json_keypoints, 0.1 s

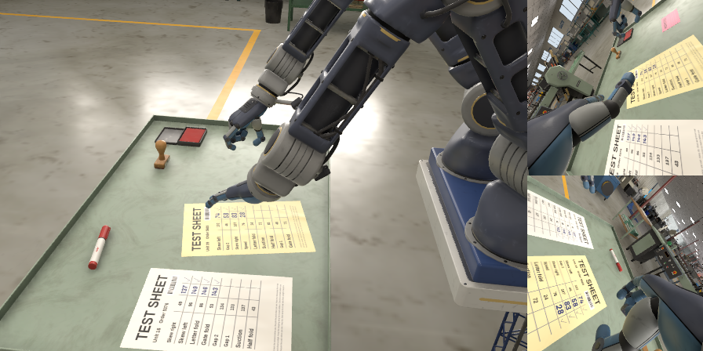R 718 -172 165, 1 1 -100, 82 58 1, 29, tips 13 10 91, 13 68 91, 5 37 62, -8 34 55. L 662 156 179, -1 1 -100, -77 64 1, 55, tips 82 -56 59, 22 -119 84, 4 -129 86, -14 -119 85. Camera 574 872 695, 8 -86 -50, -99 -11 4
{"right": {"points": [716.7, -173.1, 284.9, 697.3, -186.3, 164.6, 737.7, -157.7, 165.1], "thumb": [13.0, 10.5, 90.9], "index": [13.1, 68.4, 91.3], "middle": [5.4, 36.8, 62.3], "ring": [-8.3, 33.7, 55.4]}, "left": {"points": [662.2, 155.3, 299.1, 632.7, 180.1, 179.4, 690.3, 131.7, 178.8], "thumb": [82.3, -56.1, 59.3], "index": [21.8, -118.8, 83.9], "middle": [3.7, -129.1, 85.6], "ring": [-14.3, -118.7, 85.1]}}

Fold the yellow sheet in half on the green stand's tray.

{"right": {"points": [749.0, -145.7, 253.2, 732.1, -161.8, 132.8, 769.2, -127.4, 133.6], "thumb": [13.3, 9.3, 90.4], "index": [13.1, 68.8, 91.1], "middle": [5.4, 36.8, 62.5], "ring": [-8.2, 33.8, 55.6]}, "left": {"points": [678.2, 133.5, 258.3, 653.9, 161.8, 138.1, 703.5, 104.5, 138.5], "thumb": [82.3, -56.0, 59.4], "index": [21.6, -118.7, 84.1], "middle": [3.6, -128.5, 86.1], "ring": [-14.2, -118.7, 84.8]}}
